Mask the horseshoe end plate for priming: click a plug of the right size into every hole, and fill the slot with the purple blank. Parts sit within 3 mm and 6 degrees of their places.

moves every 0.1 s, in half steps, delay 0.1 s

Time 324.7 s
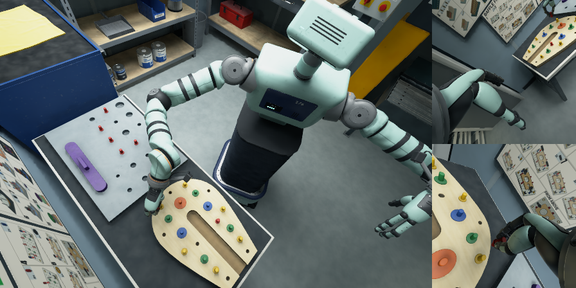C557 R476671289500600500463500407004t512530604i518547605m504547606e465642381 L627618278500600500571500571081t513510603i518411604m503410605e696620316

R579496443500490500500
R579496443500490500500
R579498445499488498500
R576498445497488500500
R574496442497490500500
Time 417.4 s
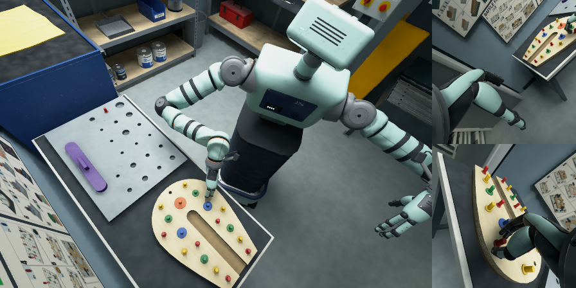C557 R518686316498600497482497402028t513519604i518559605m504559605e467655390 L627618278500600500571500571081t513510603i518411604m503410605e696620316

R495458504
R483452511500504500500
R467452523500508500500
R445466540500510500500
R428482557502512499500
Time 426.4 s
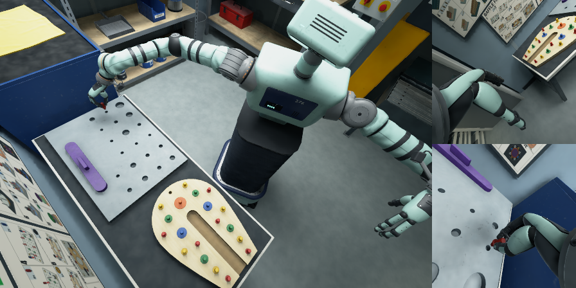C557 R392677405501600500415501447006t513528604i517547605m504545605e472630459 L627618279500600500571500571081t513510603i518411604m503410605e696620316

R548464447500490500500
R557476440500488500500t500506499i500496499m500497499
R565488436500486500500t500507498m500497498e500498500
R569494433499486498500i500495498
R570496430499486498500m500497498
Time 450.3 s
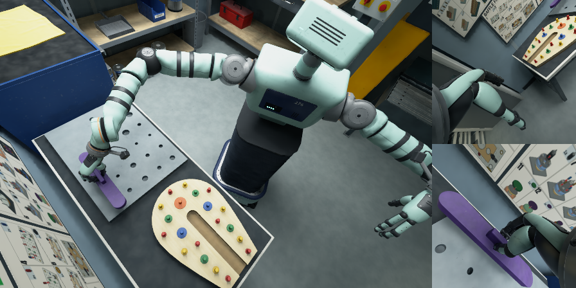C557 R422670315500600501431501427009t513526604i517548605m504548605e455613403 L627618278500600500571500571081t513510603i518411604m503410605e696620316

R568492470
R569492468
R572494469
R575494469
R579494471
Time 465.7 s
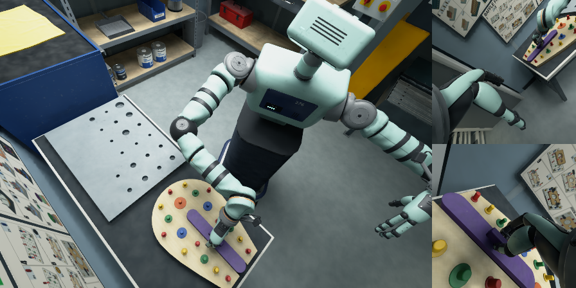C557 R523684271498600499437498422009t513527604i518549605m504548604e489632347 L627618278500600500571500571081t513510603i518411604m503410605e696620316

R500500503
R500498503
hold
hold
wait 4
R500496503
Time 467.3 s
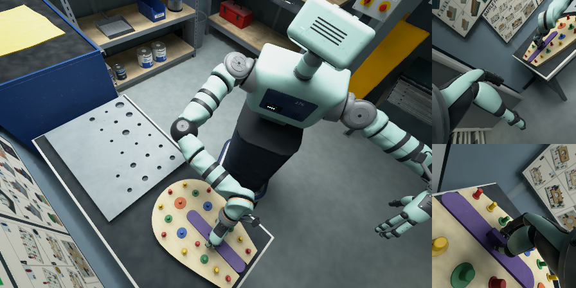C557 R523687271498600499437498422009t513526604i519548605m504548604e490634347 L627618278500600500571500571081t513510603i518411604m503410605e696620316

R500502503
R500504503
R500504503
R501502504
R500504503
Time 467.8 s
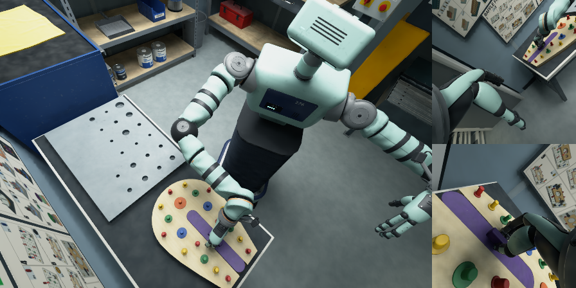C557 R523688271498600499437498422009t513527604i519548605m503548604e490635347 L627618278500600500571500571081t513510603i518411604m503410605e696620316

R498506501
R500508503
R500510503
hold
Rt500515495m500495498
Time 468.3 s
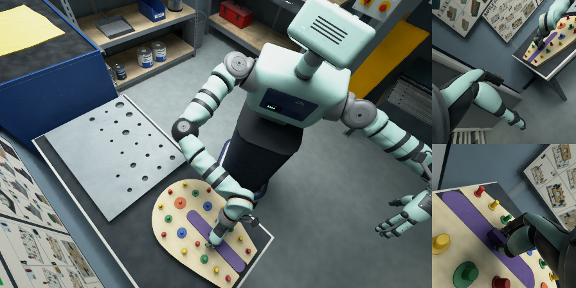C557 R523688271497600499437497422009t512526604i519548605m503547604e490635347 L627618279500600500571500571081t513510603i518411604m503410605e696620316

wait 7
R498506504
R498502504
R498498504
R500494503
R500492503
R500490503
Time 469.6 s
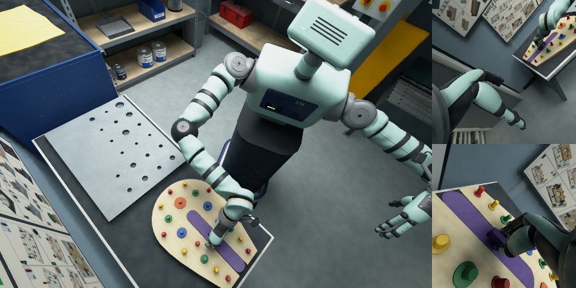C557 R523688271498600499437498422009t512527604i519548605m503548605e490635347 L627618278500600500571500571081t513510603i518411604m503410605e696620316

hold
hold
hold
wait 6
R500498503
R500502503
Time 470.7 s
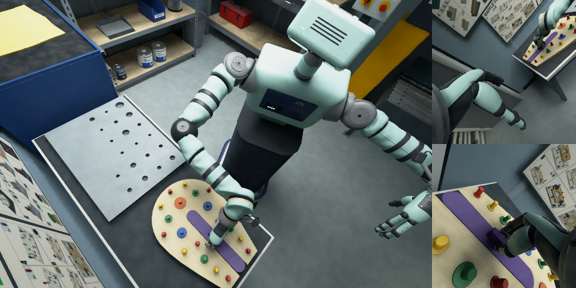C557 R523687271498600499437498422009t512527604i519548605m503548605e490634347 L627618278500600500571500571081t513510603i518411604m503410605e696620316

R498504504
R498504504
R500506503t501514496
R500508503
R500512503
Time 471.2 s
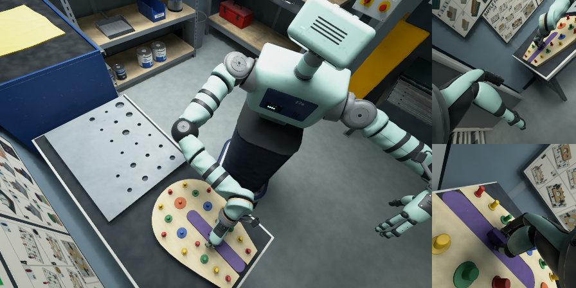C557 R523688271497600499437497422009t512527604i519548605m503548604e490635347 L627618279500600500571500571081t513510603i518411604m503410605e696620316

R500516503
R500518503
R498520501t502514495i498490496m501495498
hold
hold
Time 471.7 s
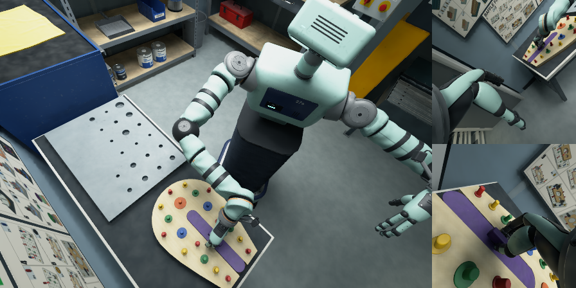C557 R523689271498600499437498422009t512527604i518548605m503548604e491635347 L627618279500600500571500571081t513510603i518411604m503410605e696620316

R498520504
R498520504
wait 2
R498516504
R500510503
R498506501
R501502502
R500498503e500494497
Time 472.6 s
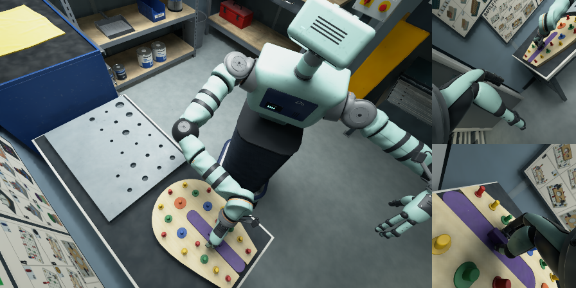C557 R523689271498600499437498422009t512526603i517548605m504548604e491635347 L627618278500600500571500571081t513510603i518411604m503410605e696620316

Re499494498
R499496506
R499494506
hold
hold
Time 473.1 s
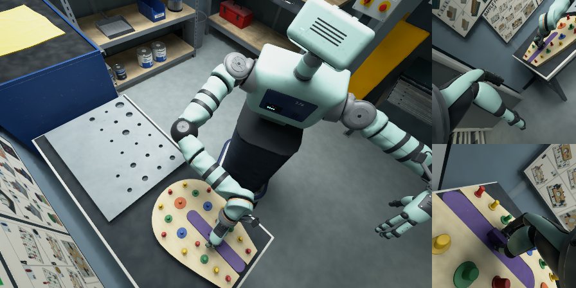C557 R523688271498600499437498422009t512527603i517548605m504548605e490634347 L627618278500600500571500571081t513510603i518411604m503410605e696620316

hold
hold
hold
R500496503
hold
hold
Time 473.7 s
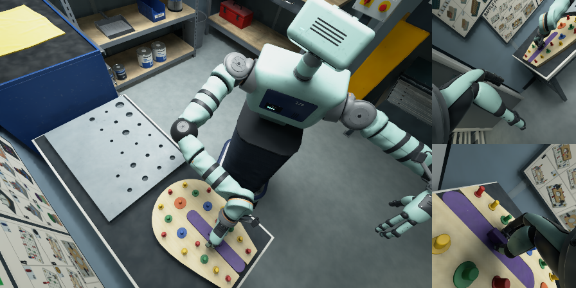C557 R523688271498600499437498422009t512527603i517548605m504548605e490634347 L627618278500600500571500571081t513510603i518411604m503410605e696620316

hold
R498494504
hold
R500494503
hold
Rt501514496
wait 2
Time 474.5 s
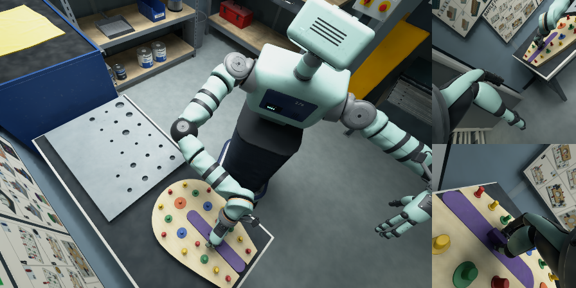C557 R523688271498600499437498422009t512527604i517548605m504548605e490634347 L627618278500600500571500571081t513510603i518411604m503410605e696620316

hold
hold
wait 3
R498490504
R498484504
R498482504
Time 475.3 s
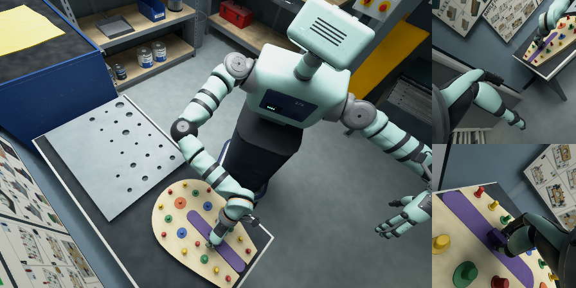C557 R523687271498600499437498422009t512526604i517548605m504548605e490634347 L627618278500600500571500571081t513510603i518411604m503410605e696620316

R498482504
R498484504
R500488503t500515495
R500492503
hold
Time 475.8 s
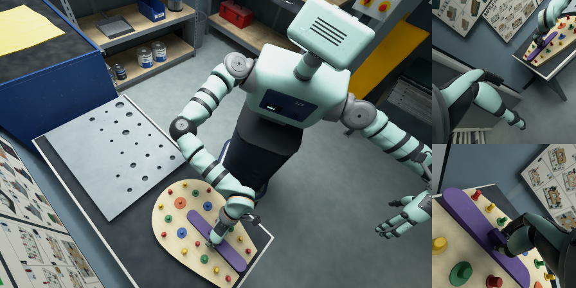C557 R523684271498600499437498422009t512526604i517548605m504548605e489632347 L627618278500600500571500571081t513510603i518411604m503410605e696620316

R498498501
R498502501
R500504503
R498506504
R498504504
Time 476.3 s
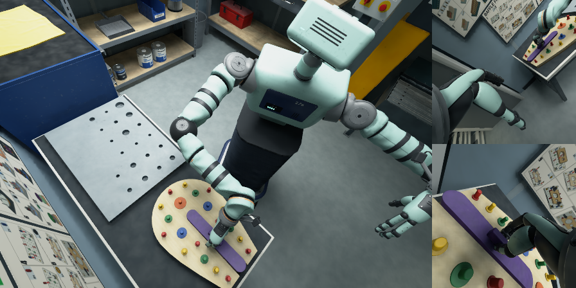C557 R523685271498600499437498422009t512527604i517548605m504548605e489633347 L627618278500600500571500571081t513510603i518411604m503410605e696620316

R498502504
hold
hold
hold
R497500502
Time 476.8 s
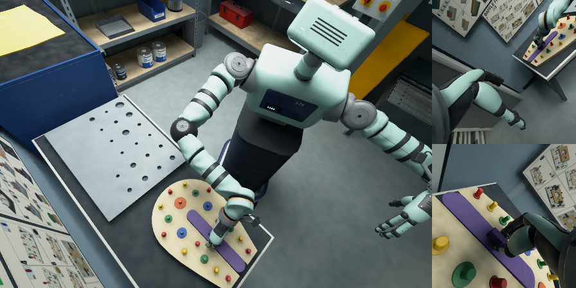C557 R523687271498600499437498422009t512527604i517548605m504548605e490634347 L627618278500600500571500571081t513510603i518411604m503410605e696620316

R497504502
R498504504
R498504504
R500506503
R500506503
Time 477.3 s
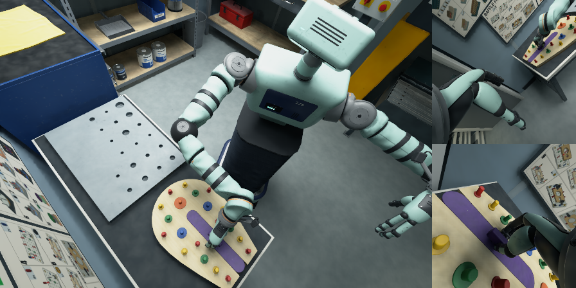C557 R523688271498600499437498422009t512527604i517548605m504548605e490635347 L627618278500600500571500571081t513510603i518411604m503410605e696620316

R500510503
R498512504
R498512504
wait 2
R498508504
R499504506
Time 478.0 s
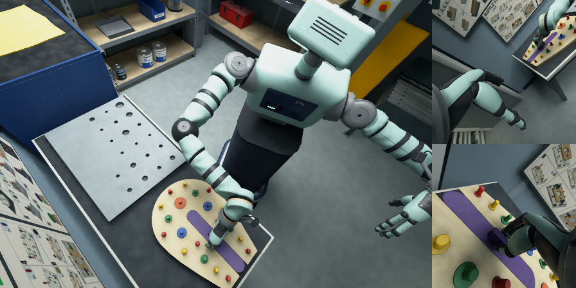C557 R523689271498600499437498422009t512527604i517549605m504548605e490635347 L627618279500600500571500571081t513510603i518411604m503410605e696620316

R499500506
R500498503t500511497i500493498m500496499
Rt500504499i500498499m500498499
Rt500499500i500501500m500501500
Rt500499500i500501500m500501500
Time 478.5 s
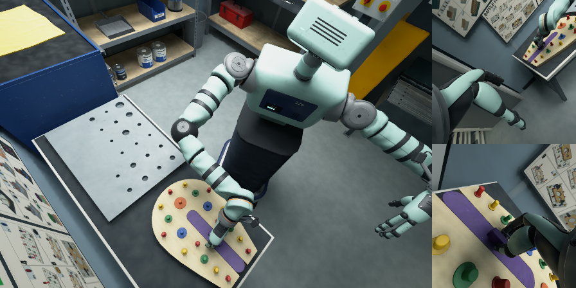C557 R523688271498600499437498422011t512526604i517550605m504549605e490635347 L627618278500600500571500571081t513510603i518411604m503410605e696620316

Rt500498500i500502500m500502500
Rt500498500i500502500m500502500
Rt500494500i500507500m500508500
Rt501489500i500510500m500510500
Rt501487500m500509500
Rt501488500
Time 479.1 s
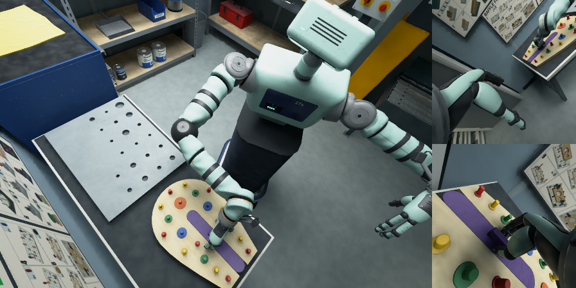C557 R523689271498600499437498422029t512518604i517560605m504559605e490635347 L627618278500600500571500571081t513510603i518411604m503410605e696620316

Rt501492501
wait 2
Rt501498501
hold
Ri501500500
Rt502499500
R500498503
R499494506
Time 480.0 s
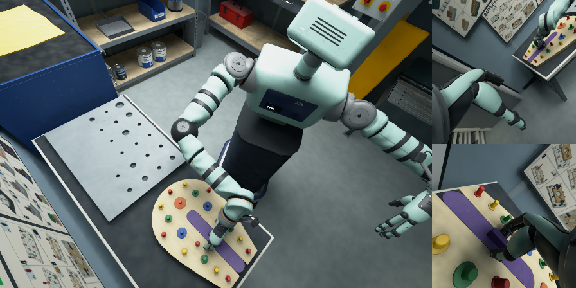C557 R523688271498600499437498422035t512514605i518561605m504561605e490635347 L627618278500600500571500571081t513510603i518411604m503410605e696620316

R499484506t502500500
R500470503t500502500
R500460503t499500500i500504500m500504500
R500446503
R499434508i500504500e493462498
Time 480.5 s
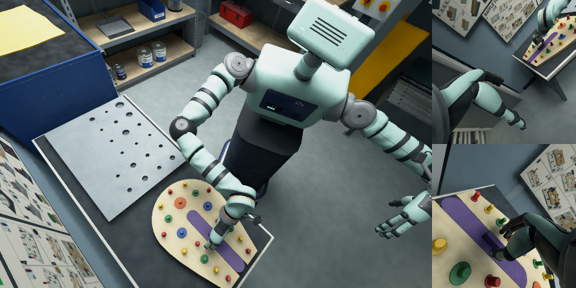C557 R523680271498600499437498422038t513514605i518564605m504564605e489631347 L627618278500600500571500571081t513510603i518411604m503410605e696620316

R497430522t499494500i500507500m500507500
R491430537t500498500i500503500m500503500
R482434552t500493500i500507500m500507500
R476442567502500499500t500498500i500502500m500502500
R473452582t500493500i500507500m500507500
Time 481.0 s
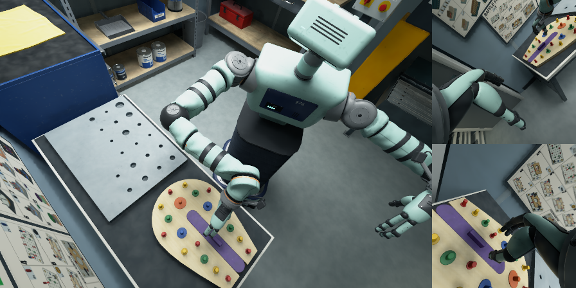C557 R520664280498600498437497422049t513509605i518571605m504570605e482622350 L627618278500600500571500571081t513510603i518411604m503410605e696620316

R473462595t500498500i500502500m500502500
R470472598t500493500i500506500m500507500
R467482594t500489500i500510500m500510500
R470488595t500485498i500514499m500515500
R476492593t500489498
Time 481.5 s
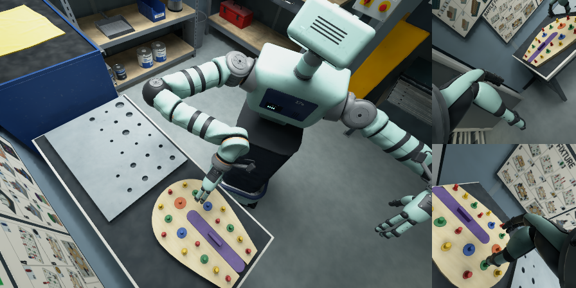C557 R512656308498600498437497422075t513495605i518584605m504583605e465611369 L627618278500600500571500571081t513510603i518411604m503410605e696620316

R479494580
R482496568
R486498550
R489498531
R495498517
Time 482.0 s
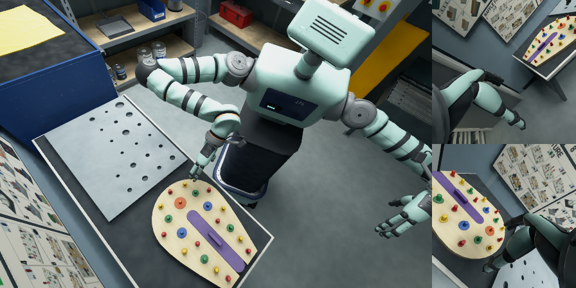C557 R508655323498600499437498422080t513490603i518589604m504589605e460607381 L627618278500600500571500571081t513510603i518411604m503410605e696620316

hold
R500498503
hold
hold
hold
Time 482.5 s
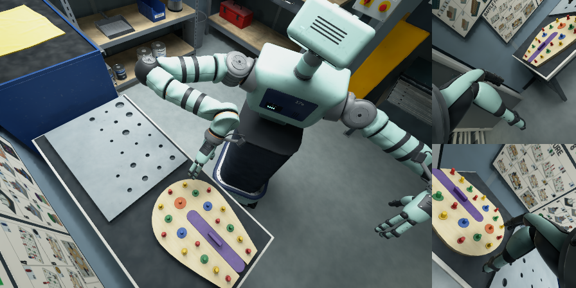C557 R507655325498600499437498422080t513490603i518589604m504589605e459607383 L627618278500600500571500571081t513510603i518411604m503410605e696620316

hold
hold
hold
hold
hold
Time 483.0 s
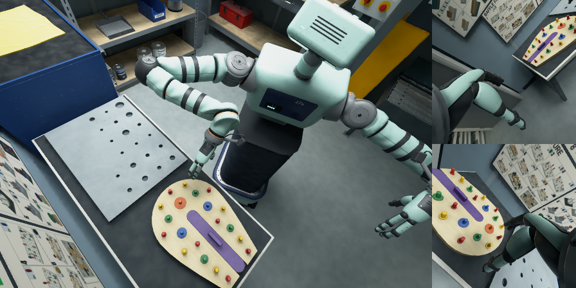C557 R507655325498600499437498422080t513490603i518589604m504589605e459607383 L627618278500600500571500571081t513510603i518411604m503410605e696620316

done
